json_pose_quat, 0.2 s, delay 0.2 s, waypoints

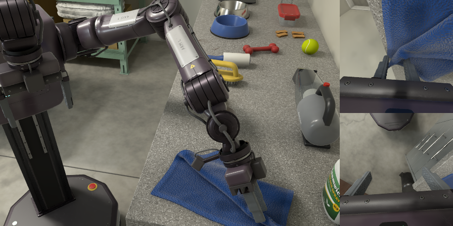R 376 13 1111, 0 0 -100, 0 100 0, 110. L 753 333 947, 62 7 -78, -52 78 -34, 31. Camera 977 -53 1527, -65 44 -62, 55 83 1
{"right": {"position": [0.376, 0.013, 1.111], "rotation": [0.001, 0.000, -1.000, 0.001], "gripper": 0.110}, "left": {"position": [0.753, 0.333, 0.947], "rotation": [0.323, -0.320, 0.888, -0.074], "gripper": 0.031}}

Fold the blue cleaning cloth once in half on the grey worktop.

{"right": {"position": [0.375, 0.013, 1.111], "rotation": [0.000, 0.000, -1.000, 0.000]}, "left": {"position": [0.714, 0.349, 0.990], "rotation": [0.276, -0.259, 0.923, -0.067]}}
